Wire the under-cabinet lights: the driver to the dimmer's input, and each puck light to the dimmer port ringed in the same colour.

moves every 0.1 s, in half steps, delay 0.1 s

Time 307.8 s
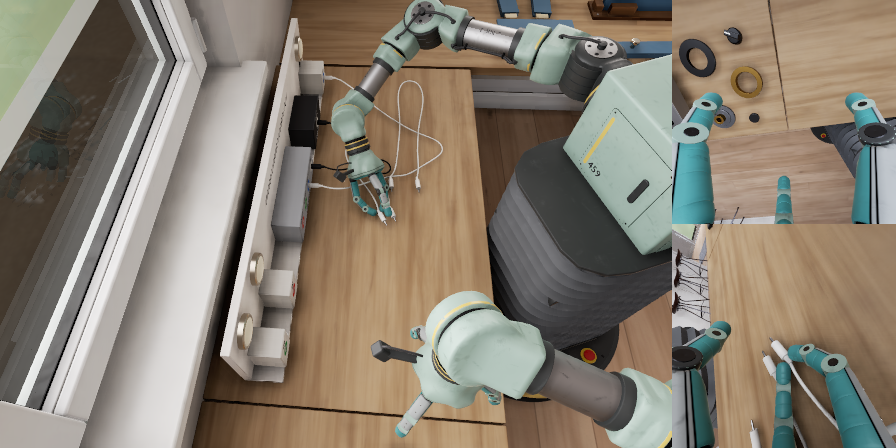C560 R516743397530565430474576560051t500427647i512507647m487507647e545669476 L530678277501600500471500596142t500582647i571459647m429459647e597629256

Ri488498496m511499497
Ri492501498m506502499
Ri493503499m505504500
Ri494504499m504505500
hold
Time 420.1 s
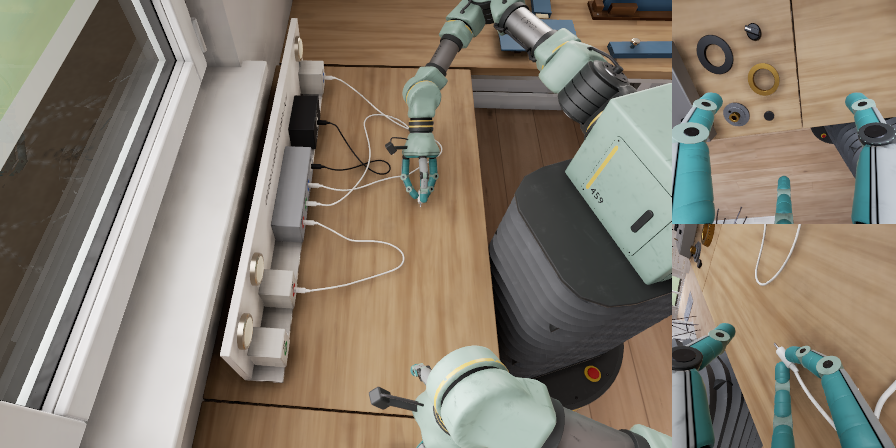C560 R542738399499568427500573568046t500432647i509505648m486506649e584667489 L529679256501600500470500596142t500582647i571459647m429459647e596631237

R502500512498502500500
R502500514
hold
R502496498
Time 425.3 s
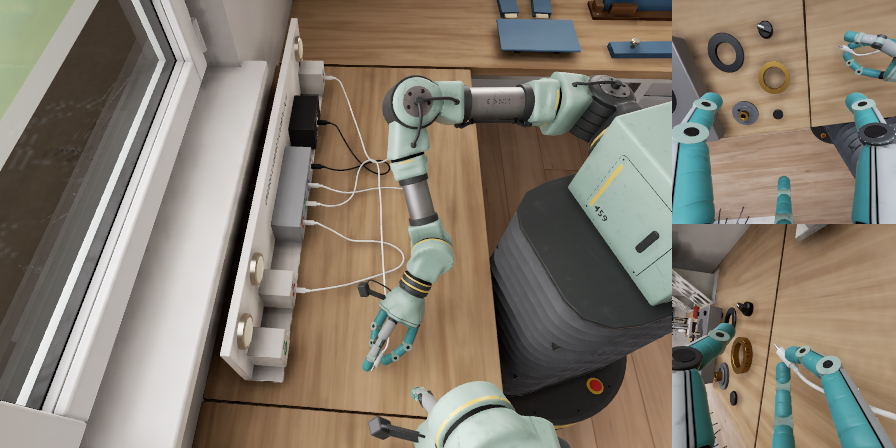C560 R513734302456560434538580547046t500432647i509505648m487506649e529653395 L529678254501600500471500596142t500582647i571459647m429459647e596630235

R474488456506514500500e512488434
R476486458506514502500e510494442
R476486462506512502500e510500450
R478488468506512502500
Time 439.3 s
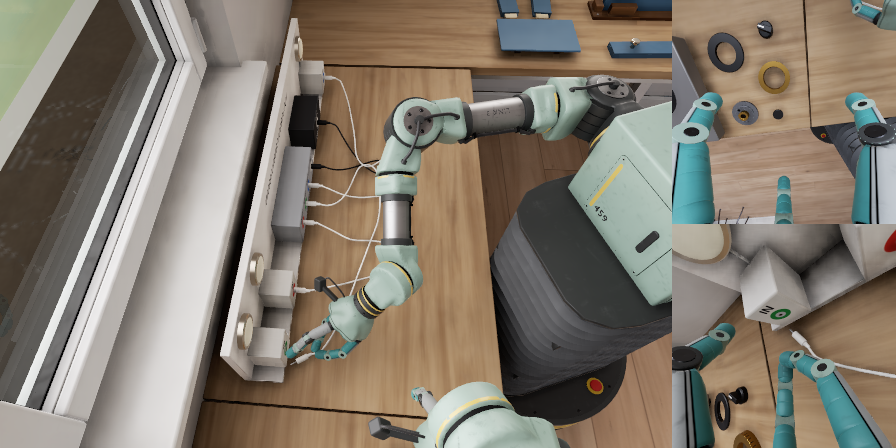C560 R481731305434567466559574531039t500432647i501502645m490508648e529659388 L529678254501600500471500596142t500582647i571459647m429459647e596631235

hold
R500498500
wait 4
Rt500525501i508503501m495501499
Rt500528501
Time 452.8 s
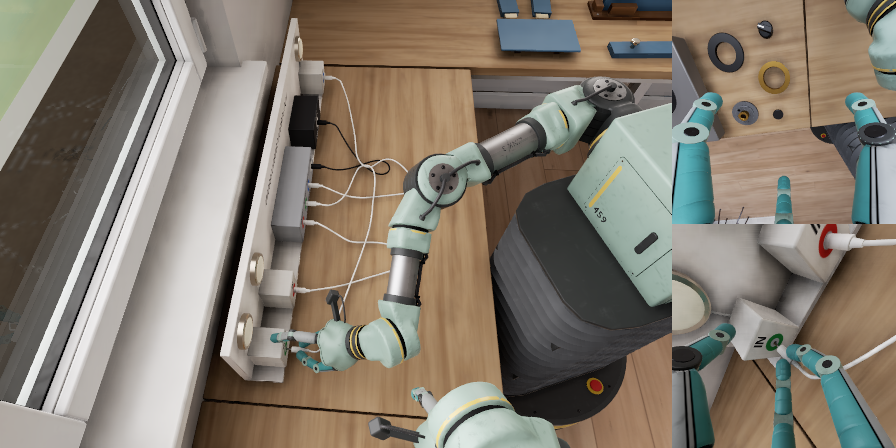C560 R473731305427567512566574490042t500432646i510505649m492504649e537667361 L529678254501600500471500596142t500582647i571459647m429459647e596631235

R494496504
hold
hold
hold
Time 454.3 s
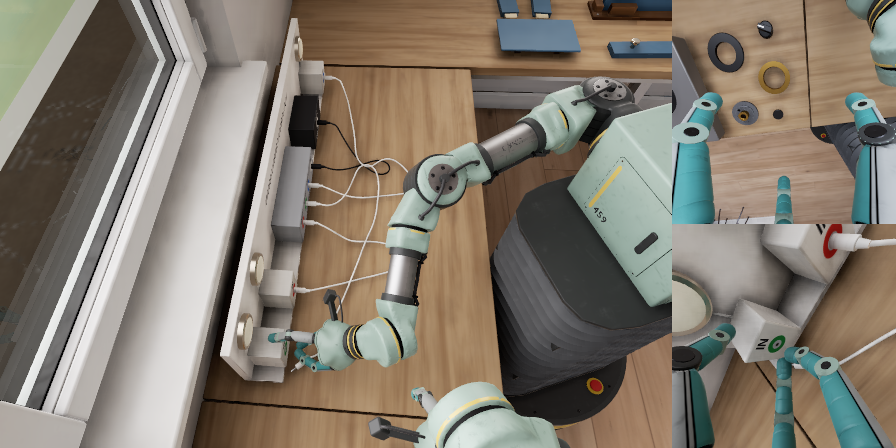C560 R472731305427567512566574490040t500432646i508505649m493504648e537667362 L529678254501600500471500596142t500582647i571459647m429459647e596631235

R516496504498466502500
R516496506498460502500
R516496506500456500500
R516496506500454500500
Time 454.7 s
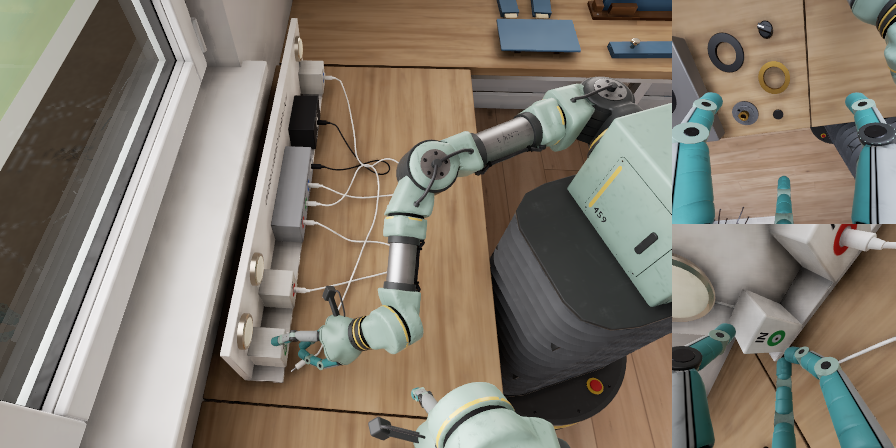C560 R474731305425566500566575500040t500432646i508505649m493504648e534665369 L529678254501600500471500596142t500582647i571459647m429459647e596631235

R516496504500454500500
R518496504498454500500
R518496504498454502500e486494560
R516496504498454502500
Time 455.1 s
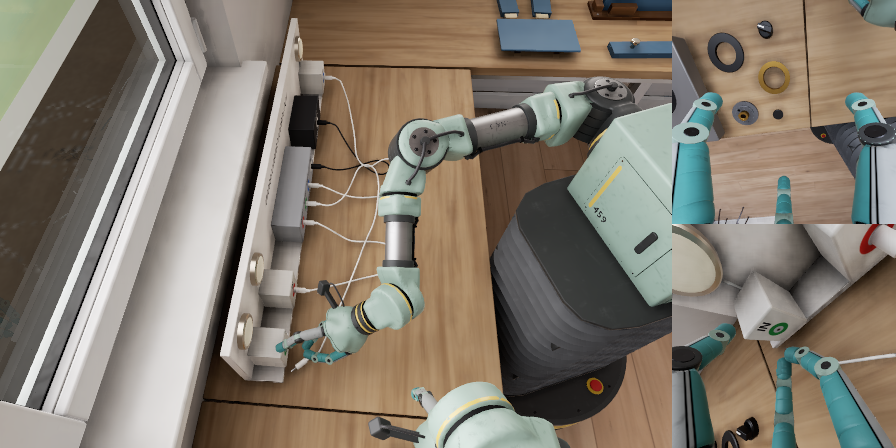C560 R477731304428566479563575519040t500432646i508505649m493504648e530663382 L529678254501600500471500596142t500582647i571459647m429459647e596631235

R516496504500454502500
R514496504500458502500
R514498504500462500500
R510498504500470500500
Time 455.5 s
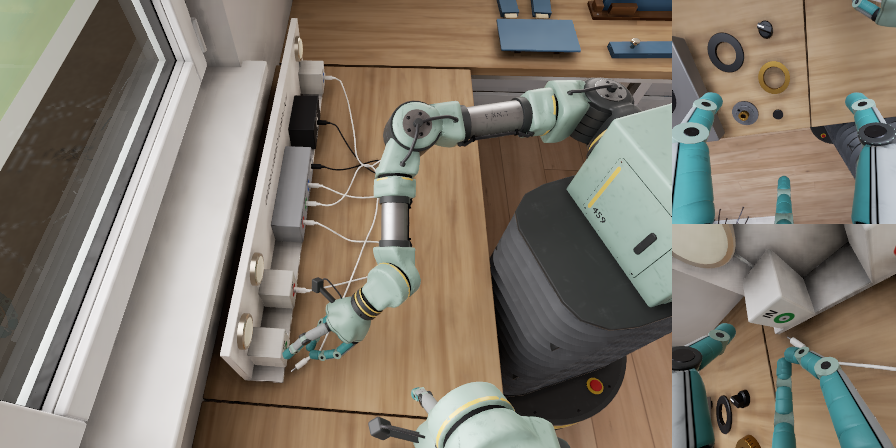C560 R480731304434565462556576533040t500432646i508505649m493504648e529662391 L529678254501600500471500596142t500582647i571459647m429459647e596631235

R508498504498478500500
hold
hold
R502498500500498500500
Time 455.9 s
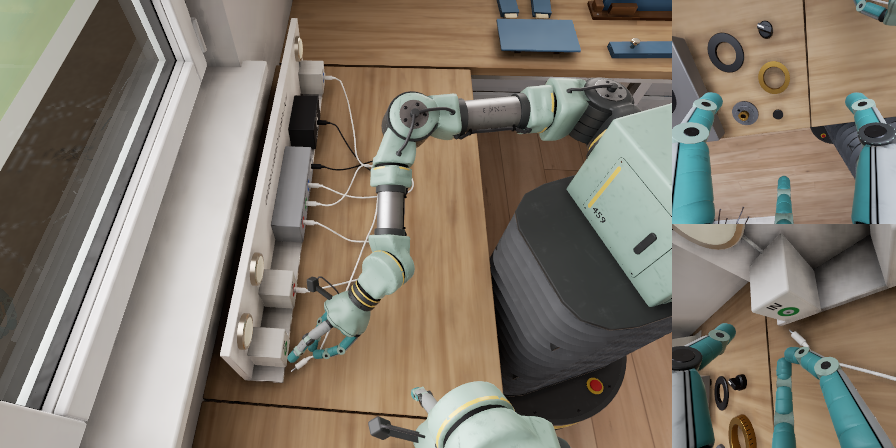C560 R481731304439565454552576539040t500432646i508505649m493504648e528662394 L529678254501600500471500596142t500582647i571459647m429459647e596631235

hold
hold
R502496502
Rt500513500i507504500m493504500
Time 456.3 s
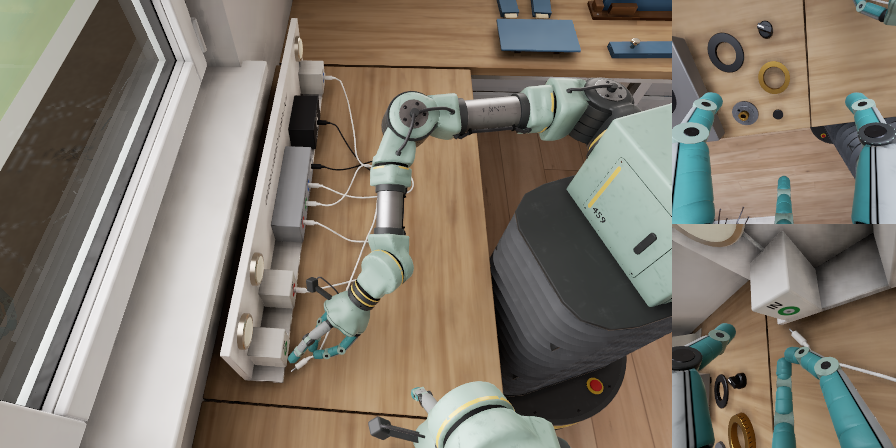C560 R481731304440565454552576539040t500432646i508505649m493504648e528662394 L529678254501600500471500596142t500582647i571459647m429459647e596631235

Rt500528501
Rt500525501i507504500m493504500
Rt500521500i503501498m496502499
Rt500517499
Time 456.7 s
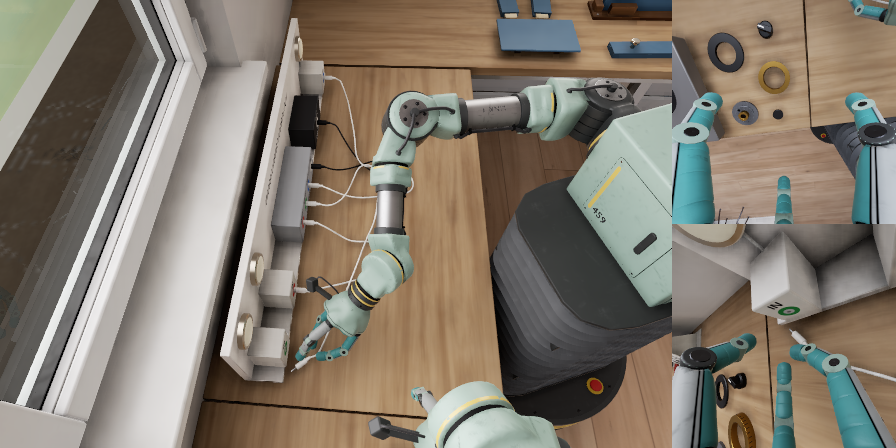C560 R481731304440565454552576539033t500459648i514509648m487508648e528661394 L529678254501600500471500596142t500582647i571459647m429459647e596631235

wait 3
Rt500501500
hold
hold
R498502500
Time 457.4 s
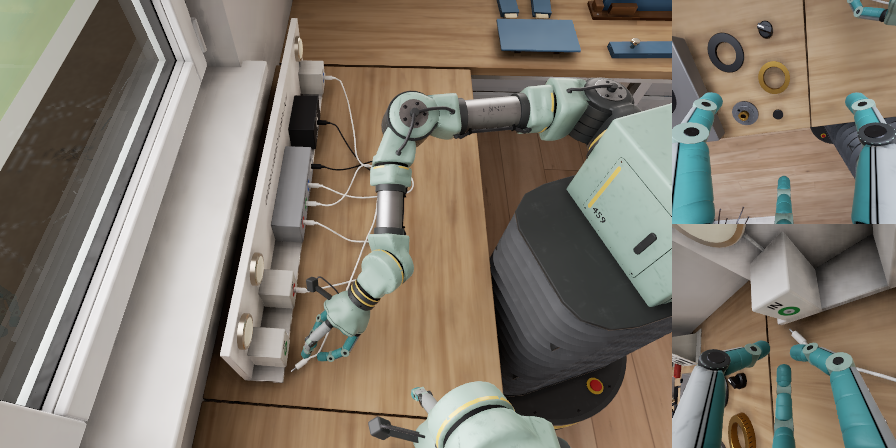C560 R481731304440565454552576539024t500473647i515508646m485508647e528661394 L529678254501600500471500596142t500582647i571459647m429459647e596631235

R492508500
R480518496
R470528492
R468536492
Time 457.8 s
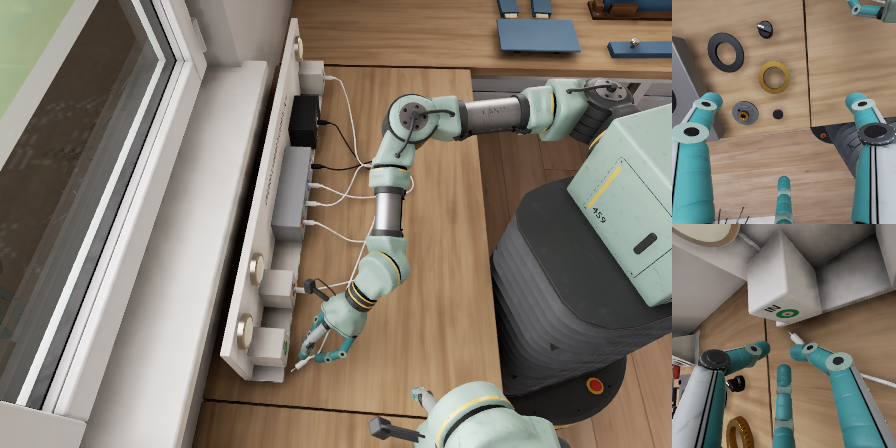C560 R479733304440565454552576540024t500473647i515508646m485508647e528663393 L529678254501600500471500596142t500582647i571459647m429459647e596631235

R470538494
R480534498
R488524500
R496516502
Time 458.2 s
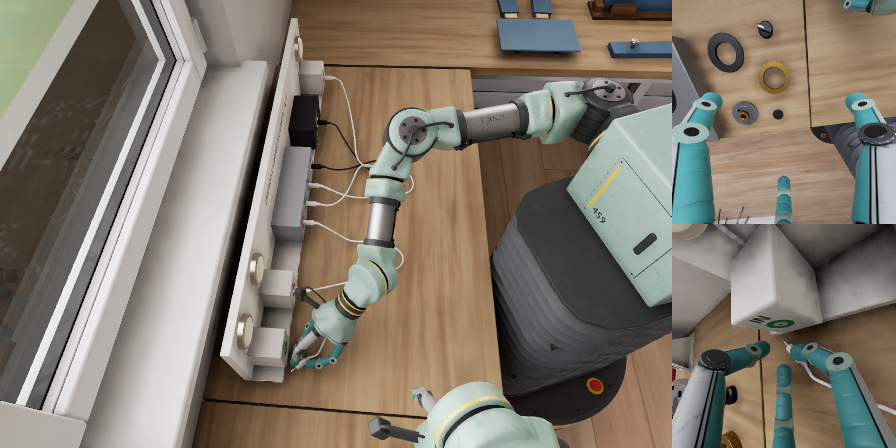C560 R474739302440565454552576540024t500473647i515508646m485508647e529668390 L529678254501600500471500596142t500582647i571459647m429459647e596631235

hold
hold
hold
hold
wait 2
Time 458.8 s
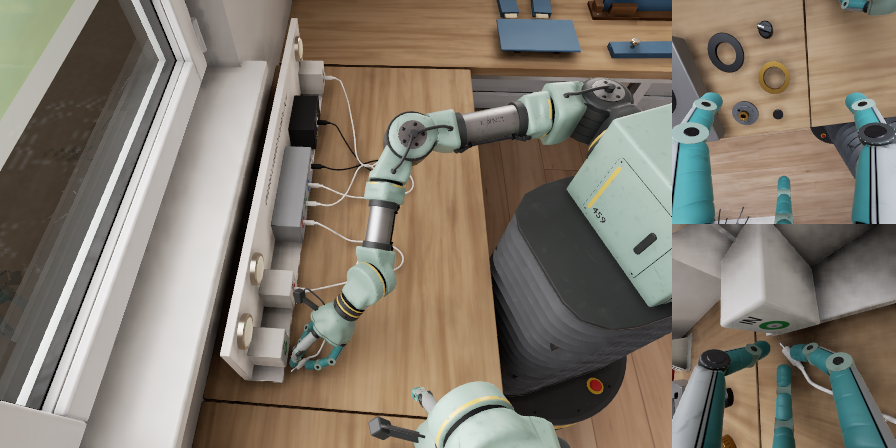C560 R473741302440565454552576539024t500473647i515508646m485508647e529669390 L529678254501600500471500596142t500582647i571459647m429459647e596631235

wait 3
R502500502
R502504500
R502506500
R502508500
R500508502
R500508502
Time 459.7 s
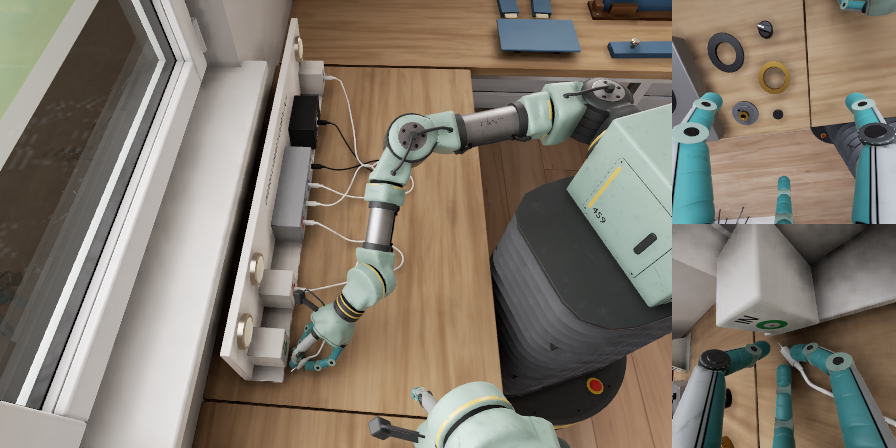C560 R473742302439565454552576539024t500473647i515508646m485508647e529670389 L529678254501600500471500596142t500582647i571459647m429459647e596631235

R500508502
R502506502
R502504502
Ri500501501m499501500
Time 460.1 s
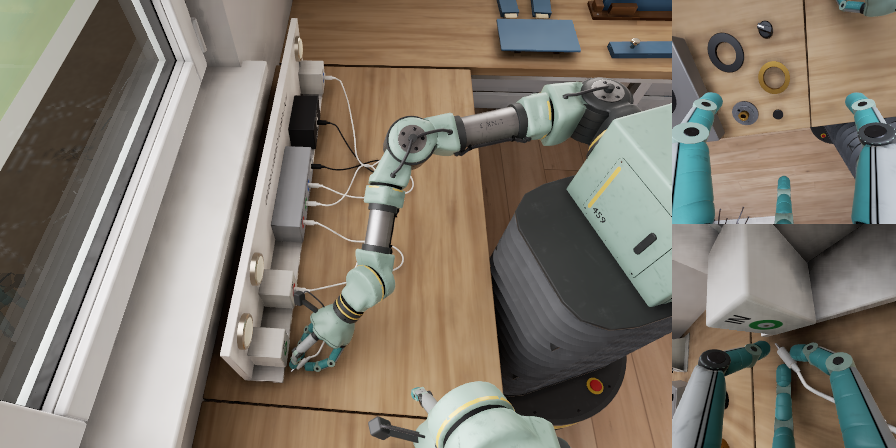C560 R473743302439565454552576539023t500473647i515508646m486508646e529672389 L529678254501600500471500596142t500582647i571459647m429459647e596631235

Ri501502501m499503501
Ri501503501m498504501
Ri501505502m498505502
Ri502506502m498506502
Rm498507502
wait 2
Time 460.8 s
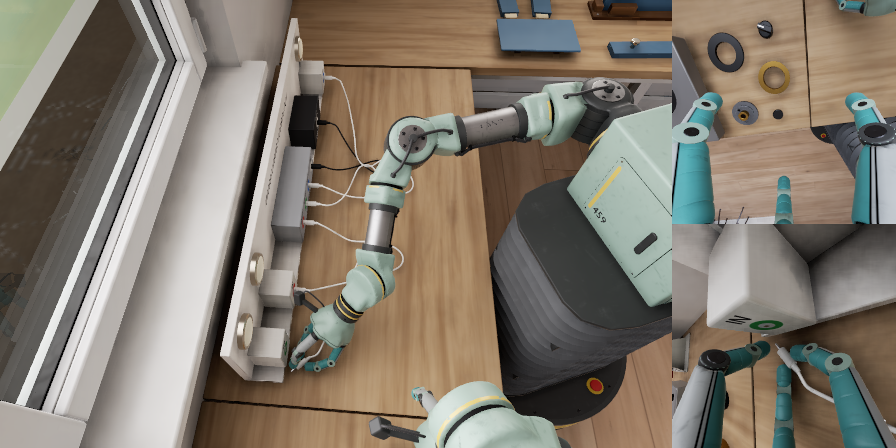C560 R473743302439565454552576539024t500473647i514509647m485509647e529672389 L529678254501600500471500596142t500582647i571459647m429459647e596631235

hold
hold
R504502502
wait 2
Ri493495500m507495500
Ri491494498m508494499
R502500502i492495498
Ri495499499m505500499
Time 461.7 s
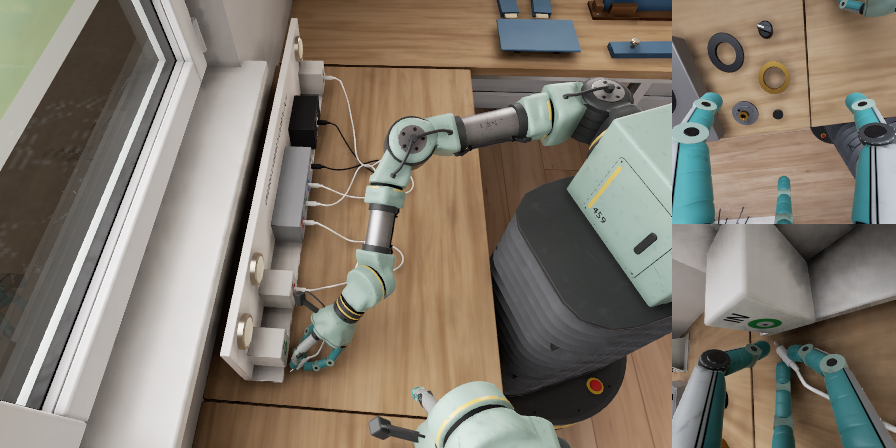C560 R473744302440565454552576539018t500473647i511505647m488505648e529672389 L529678254501600500471500596142t500582647i571459647m429459647e596631235

Ri496501499
R502496502i495501499
hold
hold
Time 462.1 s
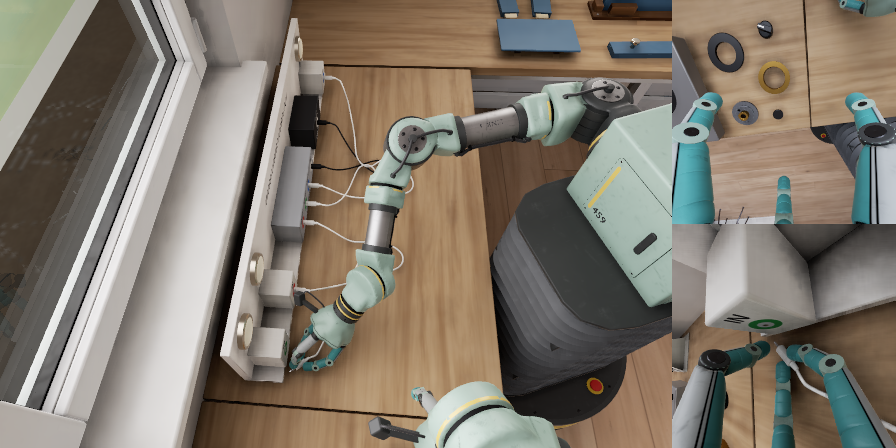C560 R473743302440565454552576539019t500473647i512506648m488506648e529672389 L529678254501600500471500596142t500582647i571459647m429459647e596631235

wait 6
R502494502
R502490502
R504490502500504500500
R506490500500508500500
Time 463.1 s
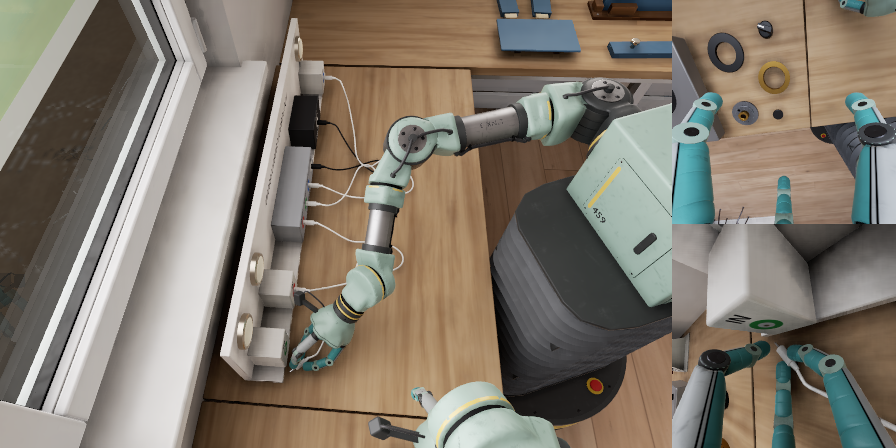C560 R473743302440565454552576539019t500473647i512506648m488506648e529672389 L529678254501600500471500596142t500582647i571459647m429459647e596631235

R510492500500516500500
R514494500500522500500
R516494500500528500500
R518496502500534500500
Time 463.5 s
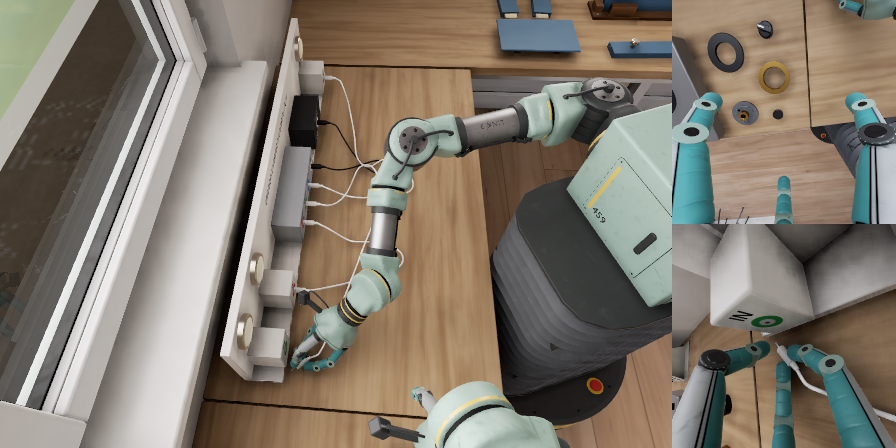C560 R475742302435565461556576534019t500473647i512506648m488506648e529672387 L529678254501600500471500596142t500582647i571459647m429459647e596631235

R518496502500536502500
R520496502500538502500
R520496502500538500500
R520496504500538500500
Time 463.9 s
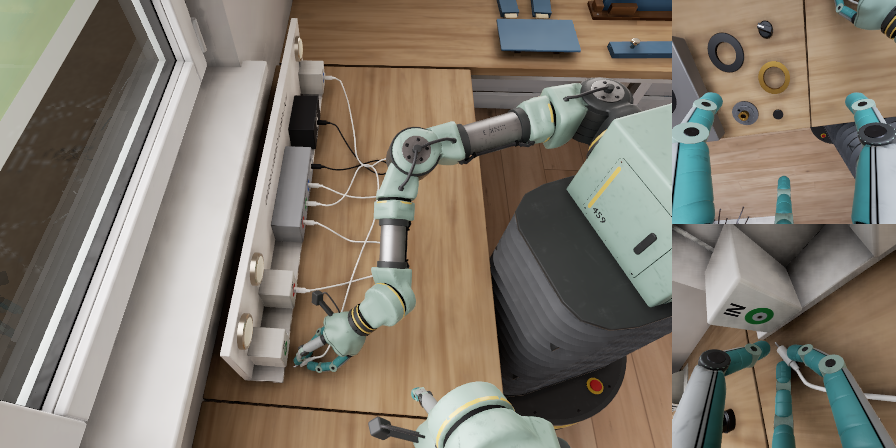C560 R477742303429565473561576523019t500473647i512506648m488506648e530672382 L529678254501600500471500596142t500582647i571459647m429459647e596631235

R518496504500538500500
R518496504500538500500
R518496504500538500500
R518496504500536500500
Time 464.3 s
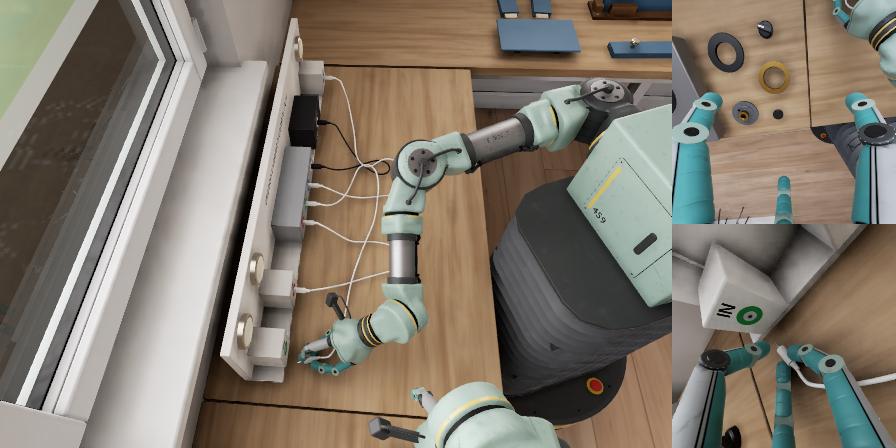C560 R479742303425565488565576510019t500473647i512506648m488506648e532673375 L529678254501600500471500596142t500582647i571459647m429459647e596631235

R518496504500534500500
R516496504500530500500
R512496504500524500500
R510498504500518500500
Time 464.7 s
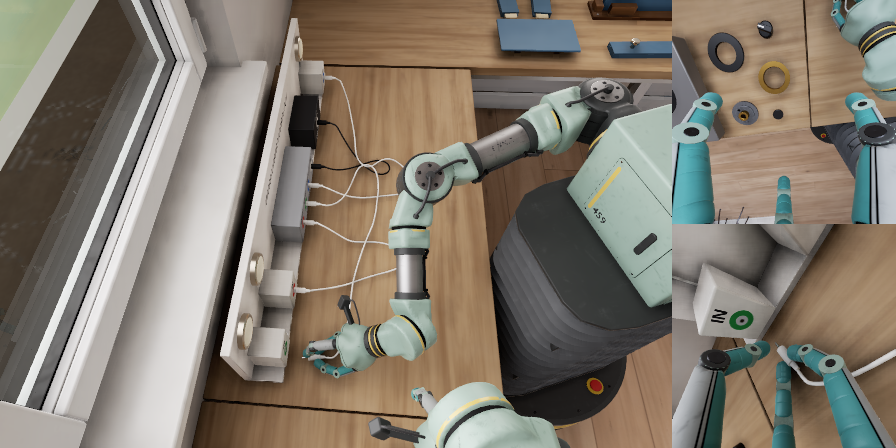C560 R481742304424565502565576498019t500473647i512506648m488506648e535675368 L529678254501600500471500596142t500582647i571459647m429459647e596631235

hold
hold
hold
hold
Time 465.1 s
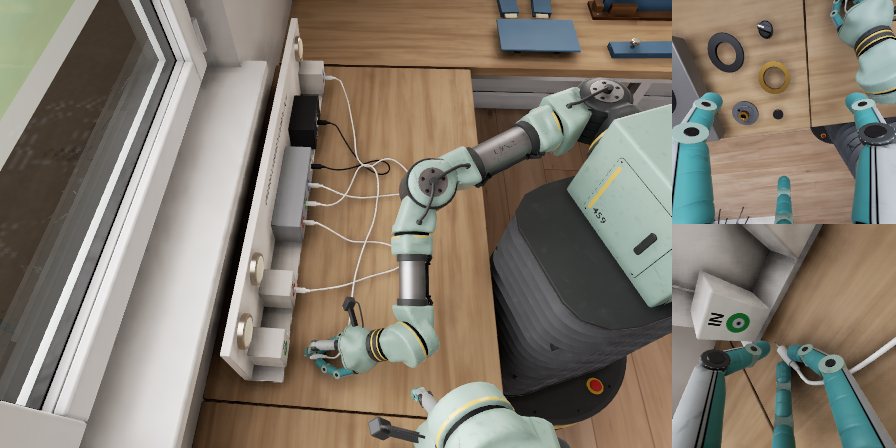C560 R482742304425565506565576494019t500473647i512506648m488506648e536675366 L529678254501600500471500596142t500582647i571459647m429459647e596631235

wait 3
R502496502
hold
Rt500491500
Rt500479501
Rt500476502
Rt500476500
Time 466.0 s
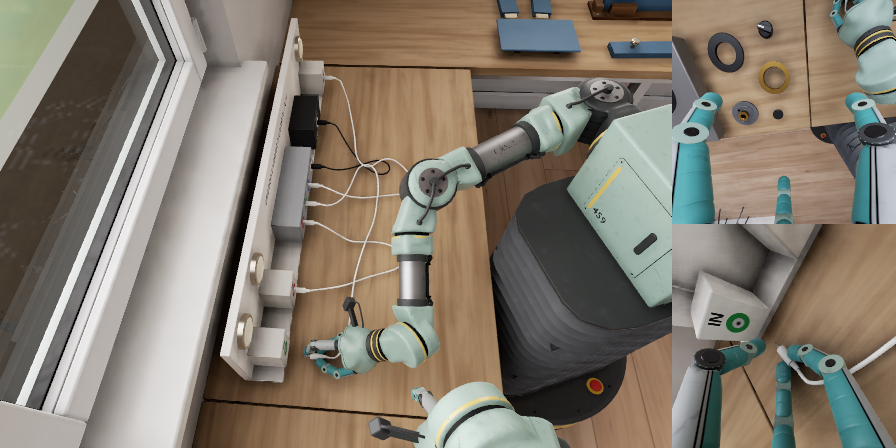C560 R482742304425565506565576494026t500464647i512506648m488506648e536675365 L529678254501600500471500596142t500582647i571459647m429459647e596631235

Rt500478498
Rt500485498
hold
hold
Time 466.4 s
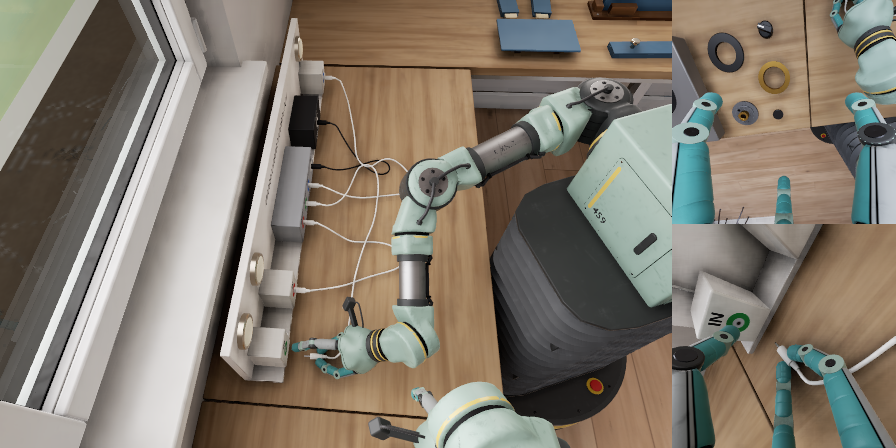C560 R482742304425565506565576494045t500435647i512506648m488506648e536675365 L529678254501600500471500596142t500582647i571459647m429459647e596631235

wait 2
R502490502500500502500
R502482502
R502470502500502504500
R500460502
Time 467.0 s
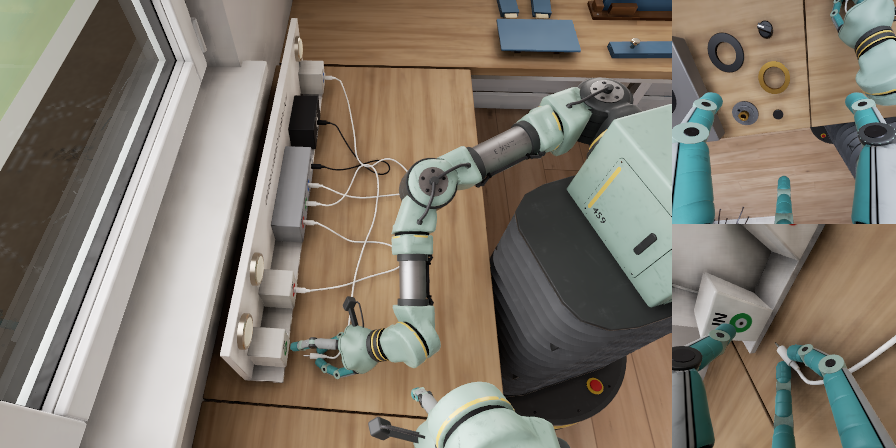C560 R482741304424565506565576495046t500433646i512506648m488506648e536675365 L529678254501600500471500596142t500582647i571459647m429459647e596631235

R494454502500504506500
R486452504502504506500
R474462504502504506500
R466472504
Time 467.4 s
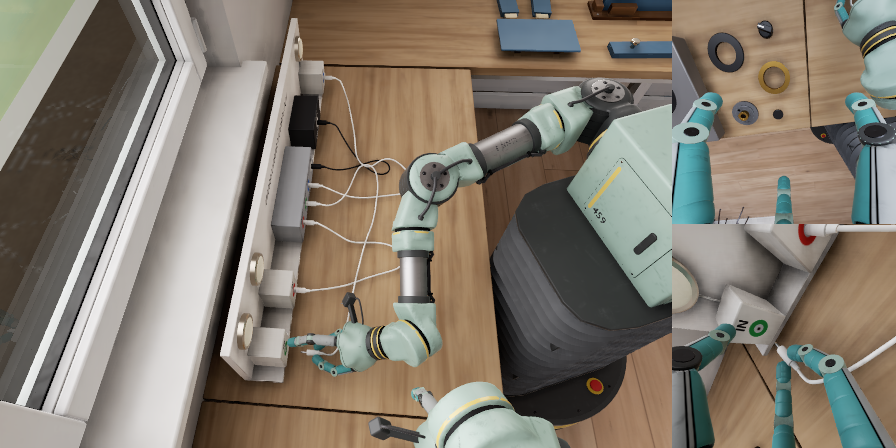C560 R480734304423563508562578494046t500433646i512506648m488506648e536671365 L529678254501600500471500596142t500582647i571459647m429459647e596631235

R468484504500502504500
R476490504
R486494504
hold
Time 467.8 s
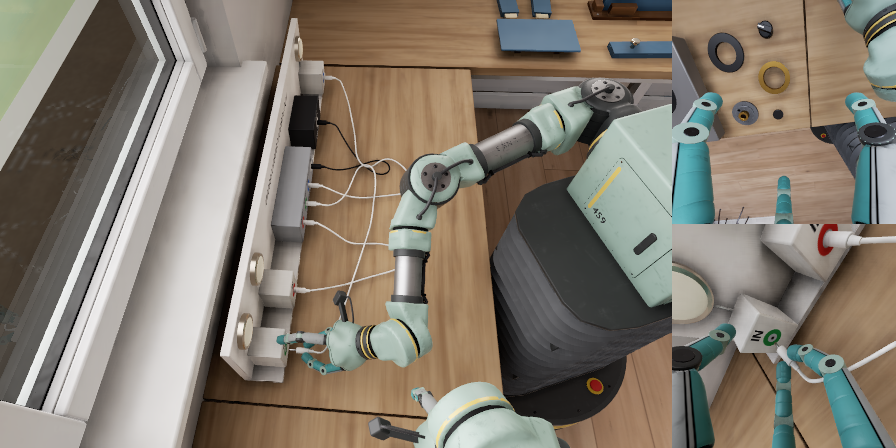C560 R475732304422561509561579493046t500433646i512506648m488506648e536671365 L529678254501600500471500596142t500582647i571459647m429459647e596631235

hold
hold
hold
hold
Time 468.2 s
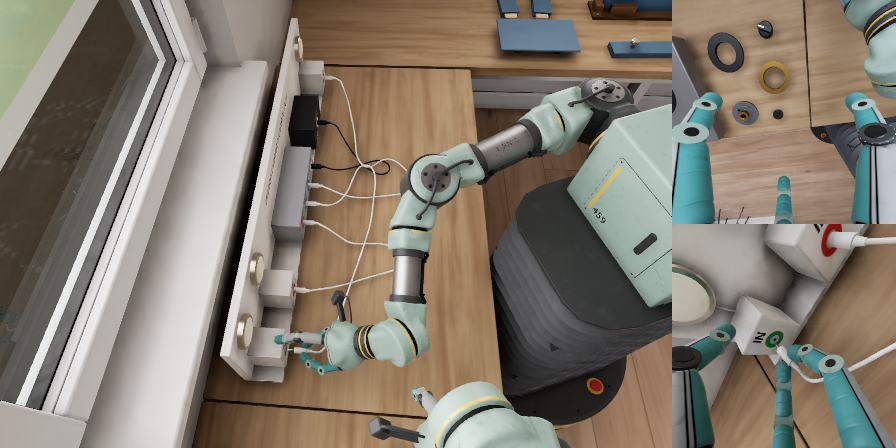C560 R475732304421561509561579493046t500433646i512506648m488506648e536671365 L529678254501600500471500596142t500582647i571459647m429459647e596631235

hold
hold
hold
hold
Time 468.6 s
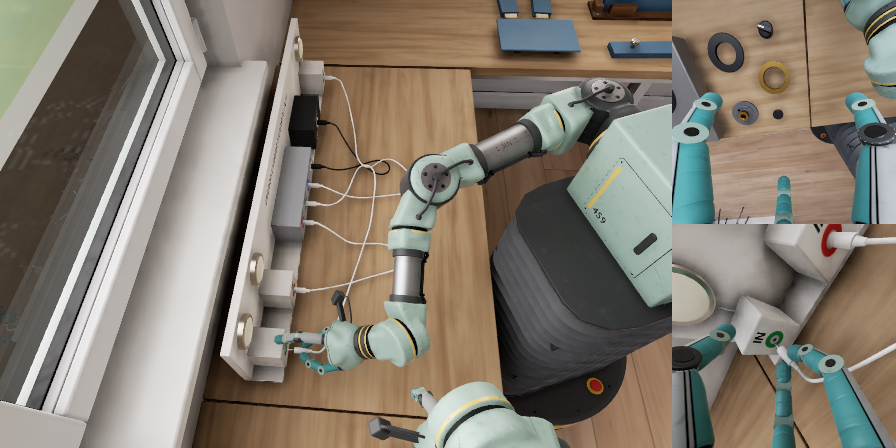C560 R475732304421561509561579493046t500433646i512506648m488506648e536671365 L529678254501600500471500596142t500582647i571459647m429459647e596631235

hold
hold
hold
hold
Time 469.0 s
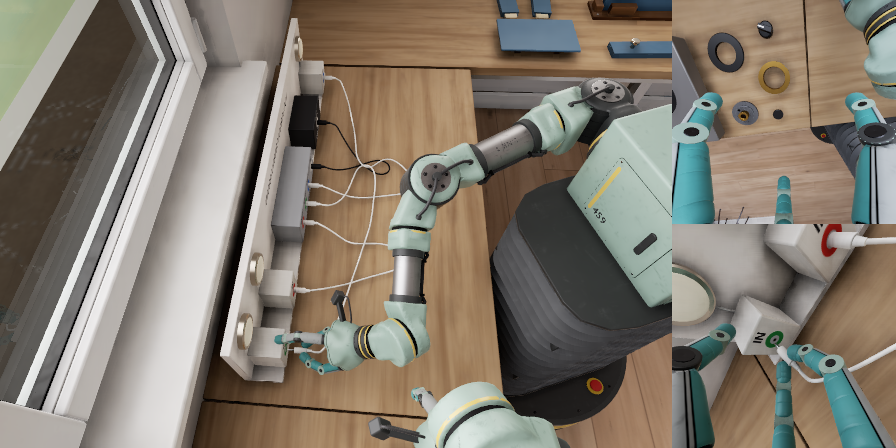C560 R475732304421561509561579493046t500433646i512506648m488506648e536671365 L529678254501600500471500596142t500582647i571459647m429459647e596631235

hold
hold
hold
hold
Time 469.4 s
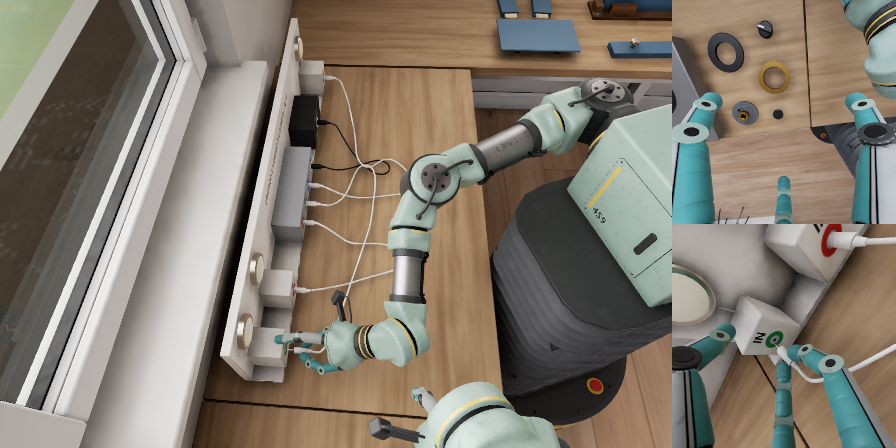C560 R475732304421561509561579493046t500433646i512506648m488506648e536671365 L529678254501600500471500596142t500582647i571459647m429459647e596631235

hold
hold
hold
hold
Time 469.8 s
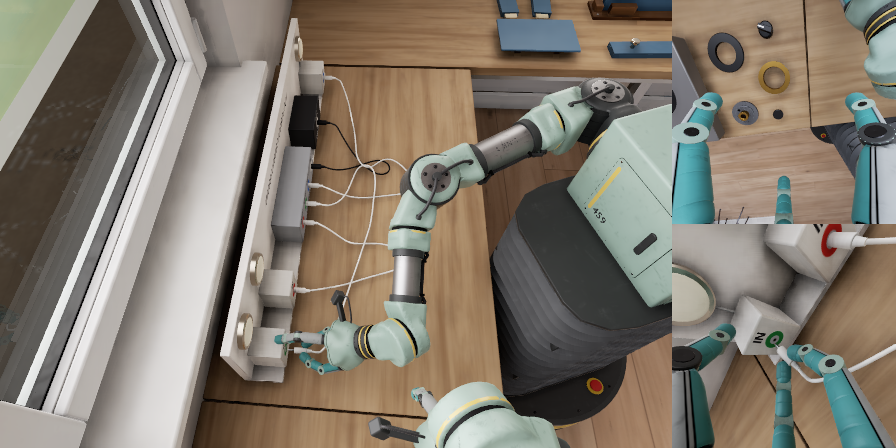C560 R475732304421561509561579493046t500433646i512506648m488507648e536671365 L529678254501600500471500596142t500582647i571459647m429459647e596631235

hold
hold
hold
hold
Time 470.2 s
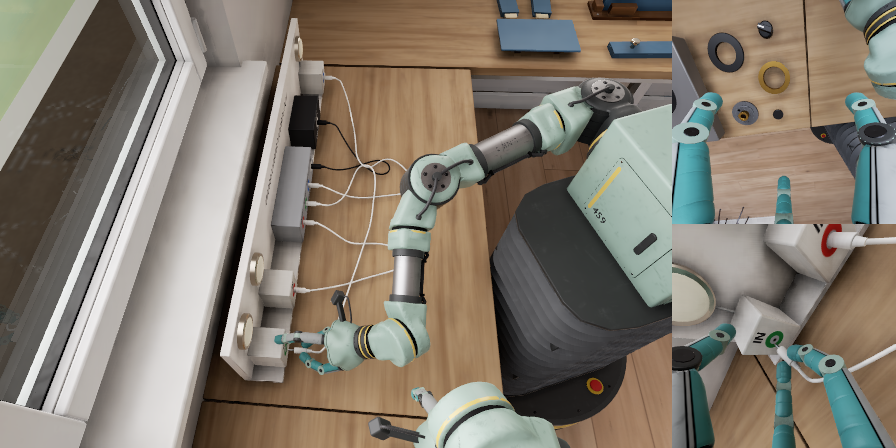C560 R475732304421561509561579493046t500433646i512506648m488507648e536671365 L529678254501600500471500596142t500582647i571459647m429459647e596631235

hold
hold
hold
hold
hold
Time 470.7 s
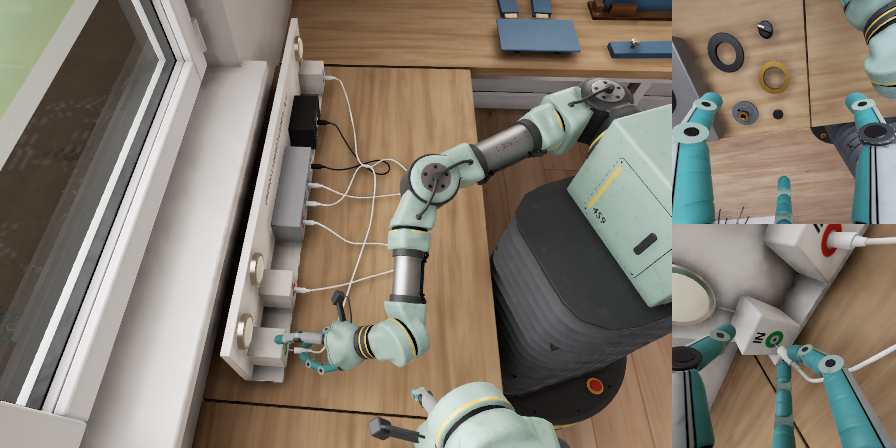C560 R475732304421561509561579493046t500433646i512506648m489507648e536671365 L529678254501600500471500596142t500582647i571459647m429459647e596631235

hold
hold
hold
hold
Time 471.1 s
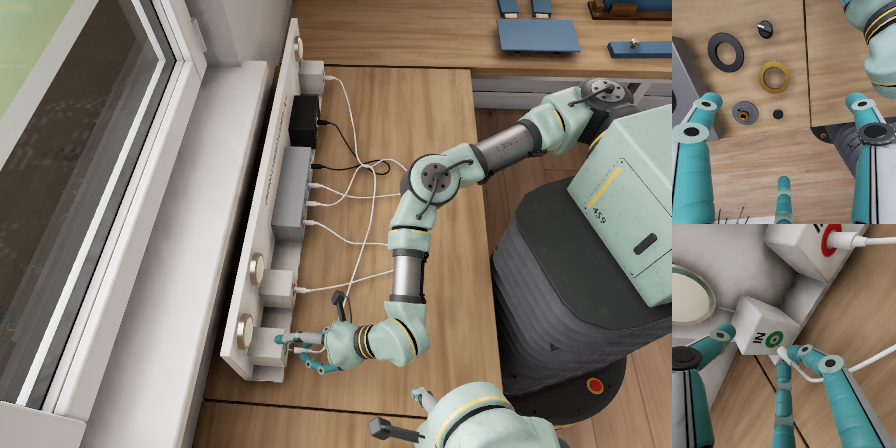C560 R475732304421561509561579493046t500433646i511506648m489507648e536671365 L529678254501600500471500596142t500582647i571459647m429459647e596631235

hold
hold
hold
hold
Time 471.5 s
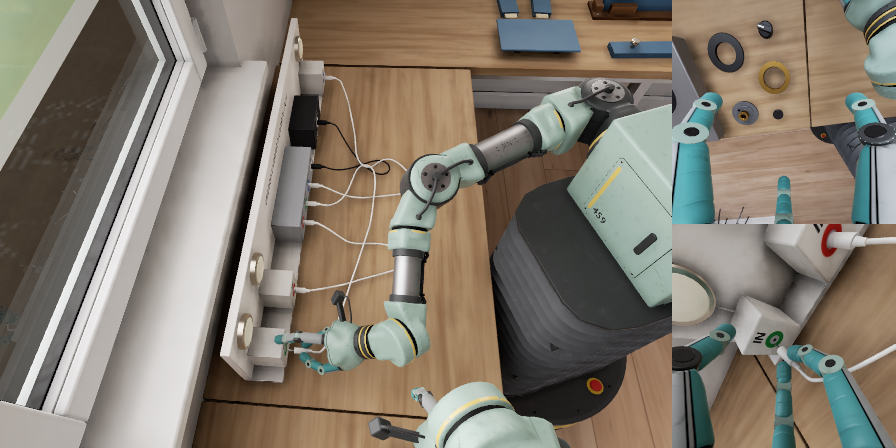C560 R475732304421561509561579493046t500433646i511506648m489507648e536671365 L529678254501600500471500596142t500582647i571459647m429459647e596631235

hold
hold
hold
hold
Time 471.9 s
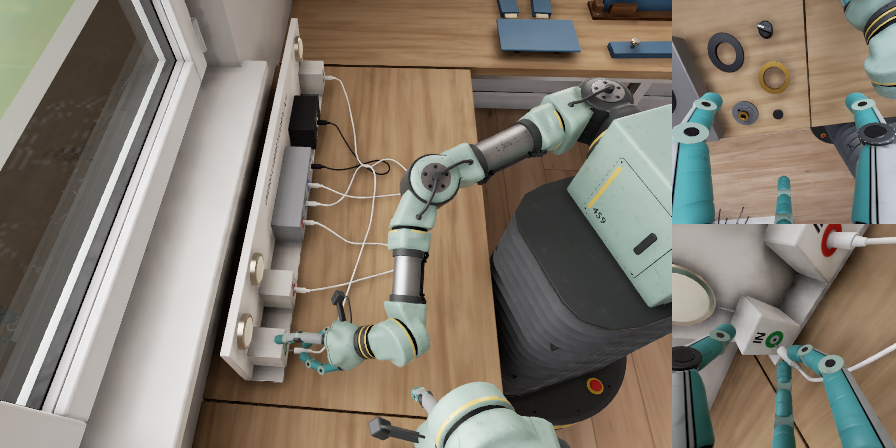C560 R475732304421561509561579493046t500433646i511506648m489507648e536671365 L529678254501600500471500596142t500582647i571459647m429459647e596631235

hold
hold
hold
hold
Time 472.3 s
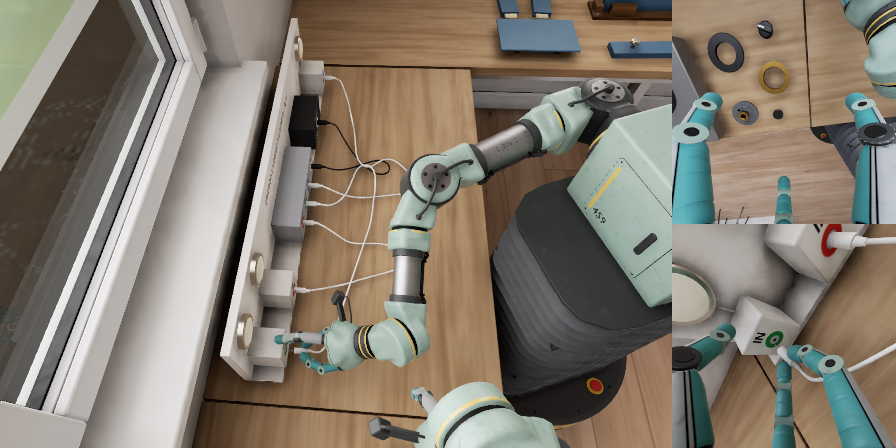C560 R475732304421561509561579493046t500433646i511506648m489507648e536671365 L529678254501600500471500596142t500582647i571459647m429459647e596631235

hold
hold
hold
hold
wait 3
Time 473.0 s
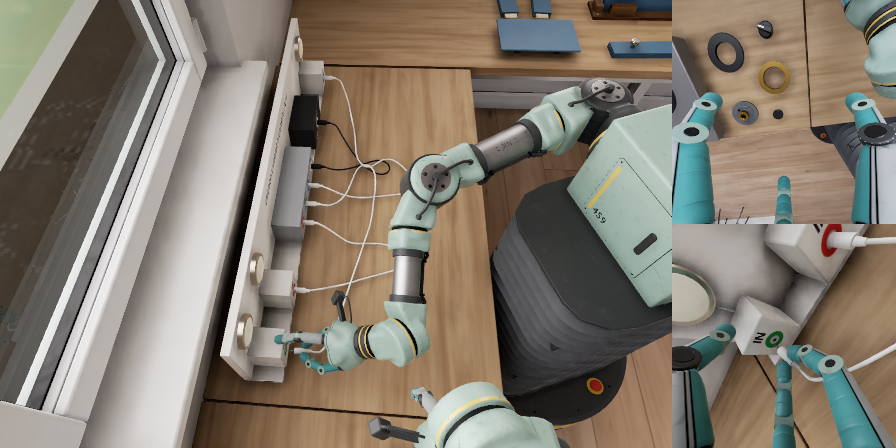C560 R475732304421561509561579493046t500433646i511506648m489507648e536671365 L529678254501600500471500596142t500582647i571459647m429459647e596631235

hold
hold
hold
hold
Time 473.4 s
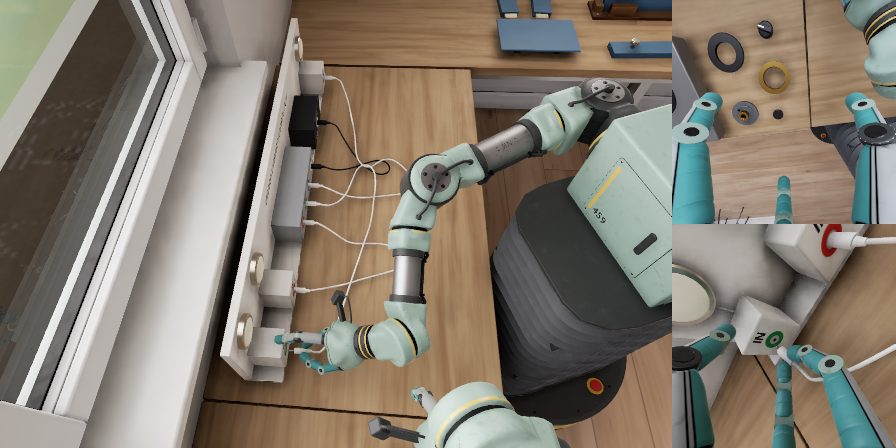C560 R475732304421561509561579493046t500433646i511506648m489507648e536671365 L529678254501600500471500596142t500582647i571459647m429459647e596631235

hold
hold
R500496506498504494500
R498494508498506488500
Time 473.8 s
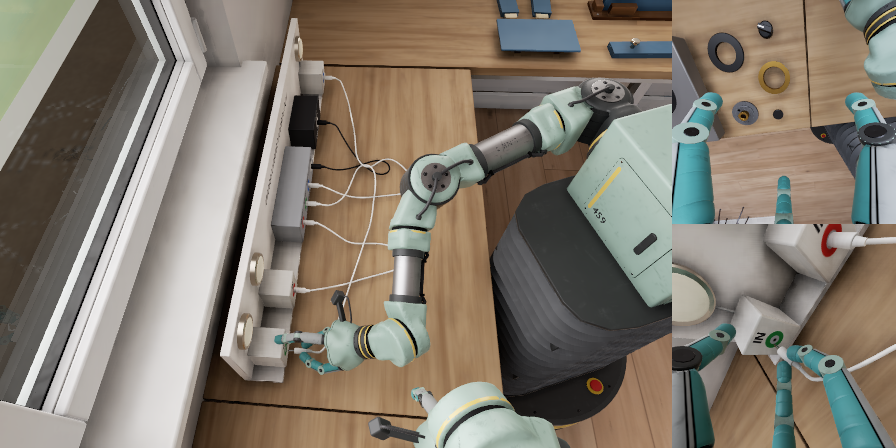C560 R475732304421561509561579493045t500433646i511506648m489507648e536671365 L529678254501600500471500596142t500582647i571459647m429459647e596631235

R498494506498504488500
hold
R500496504
hold
